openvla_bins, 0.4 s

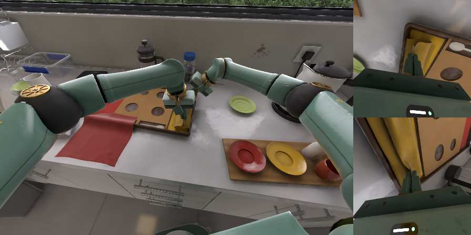R 63 -118 670, -56 38 73, -78 -53 -33, 3. L 31 -7 546, 22 60 77, -96 -1 29, 1. Base. Head -12 48. Camera 455, 0 -67 -74

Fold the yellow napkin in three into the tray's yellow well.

128 128 128 128 128 128 10 128 129 128 128 128 128 0 128 128 128 128 128
